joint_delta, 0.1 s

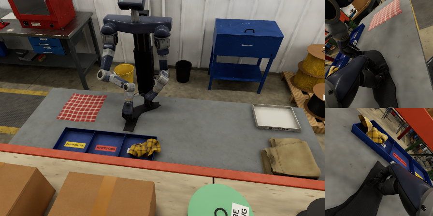R joints -2 50 -61 66 12 -72 55, 578 52 24, 0 0 -100, 100 5 0, 0, tips 14 49 120, 25 58 126, 4 60 125, -12 52 122, -27 54 109. L joints 36 4 -28 110 35 -94 -56, 398 152 23, 1 0 -100, -55 84 0, 0, tips 19 -47 121, 19 -62 127, 4 -54 124, -12 -51 122, -28 -53 109. Torso joints 593. Base. Camera 1600 467 1183, -70 -12 -70, -16 99 -2

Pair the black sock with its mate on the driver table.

R498498500496498504502500t506529482i494477489m501487494r500500500l500500500 L501506502491503502497500t502471482i500528488m500508496r500500500l500500500 B500500500
